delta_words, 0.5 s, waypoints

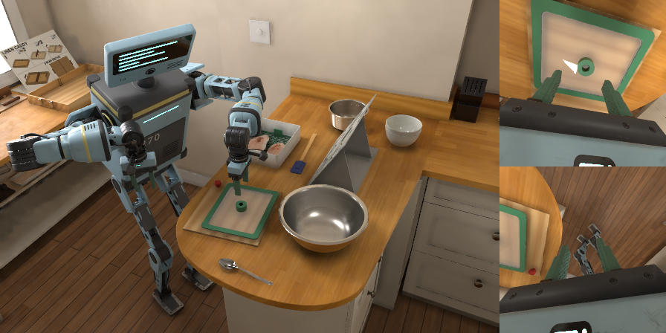R -412 913 1162, 0 100 0, -98 0 -21, 46. L -84 979 1226, 0 100 1, -33 1 -94, 70. Base. Camera 1107, -3 59 81, 100 6 0

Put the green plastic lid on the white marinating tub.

R right 0 L left 14 down 14 near 9 cw 1 B500500500
